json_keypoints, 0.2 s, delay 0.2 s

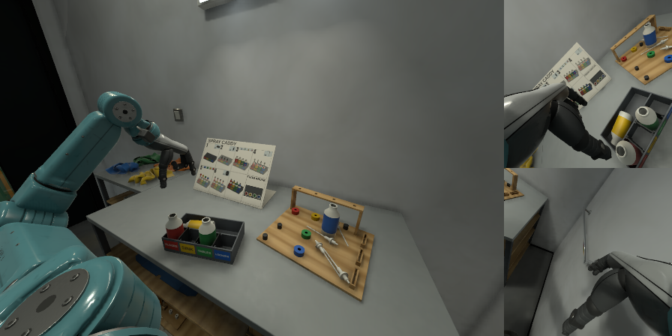R 333 -413 311, 0 0 -100, 100 0 0, 96, tips 15 -12 123, 21 106 124, 4 106 125. L 267 587 243, -1 -1 -100, -91 -42 1, 62, tips 15 5 124, 16 -100 125, 6 -43 75. Base. Head 55 21. Camera 179 76 451, 53 77 -35, 82 -57 0
{"right": {"points": [332.4, -412.5, 431.3, 274.5, -412.9, 311.3, 390.5, -412.8, 311.4], "thumb": [15.0, -12.0, 123.1], "index": [21.2, 105.7, 124.2], "middle": [4.0, 106.2, 125.3]}, "left": {"points": [267.4, 588.5, 363.0, 229.6, 569.8, 243.5, 303.6, 604.1, 242.6], "thumb": [15.5, 4.6, 124.3], "index": [15.5, -100.4, 125.1], "middle": [5.9, -43.5, 74.6]}, "base": [0.0, 0.0, 0.000], "head": [0.965, 0.362]}

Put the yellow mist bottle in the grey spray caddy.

{"right": {"points": [332.7, -412.3, 431.1, 274.8, -412.7, 311.1, 390.8, -412.6, 311.2], "thumb": [15.0, -11.9, 123.1], "index": [21.2, 105.6, 124.3], "middle": [4.0, 106.1, 125.3]}, "left": {"points": [270.7, 602.8, 334.7, 246.9, 576.4, 217.0, 287.5, 610.2, 213.2], "thumb": [15.5, -16.0, 124.7], "index": [15.5, -80.0, 125.5], "middle": [5.5, -43.4, 74.6]}, "base": [0.1, -0.1, 0.000], "head": [0.963, 0.362]}
